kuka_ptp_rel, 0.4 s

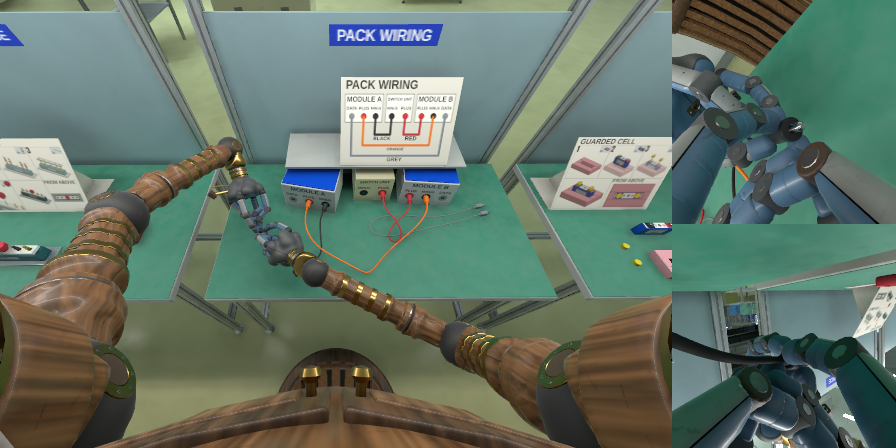R joints 47 19 -109 104 -18 -31 -2, 575 254 116, 66 69 -31, -30 62 73, 0, tips 0 35 115, 12 0 178, 0 -7 140, -12 0 178. L joints 40 66 -95 57 107 -111 -62, 597 282 127, -73 -30 -62, -20 95 -23, 0, tips 0 -35 115, 19 0 181, -1 8 140, -16 2 180. Torso joints 495. Base. Head 0 56. Camera 108 3 877, 55 0 -83, 0 -100 0

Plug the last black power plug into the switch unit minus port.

L: SET_index({index_x 14.3, index_y -0.9, index_z 4.8})
L: SET_ring({ring_x -16.0, ring_y 1.4, ring_z 4.0})
